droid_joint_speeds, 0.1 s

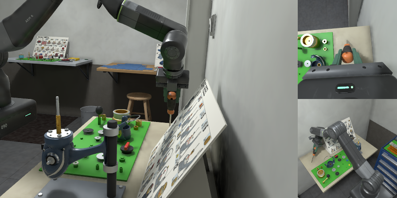R joints -7 58 53 32 68 -96, 707 135 149, 0 50 -87, 100 2 1, 31. Torso joints 471. Base. Camera 747 -768 373, -13 96 -25, 99 15 5

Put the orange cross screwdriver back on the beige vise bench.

[0.04, 0.10, 0.01, -0.27, -0.09, 0.03, 0.99, -0.001, 0.000, 0.000, 0.00]
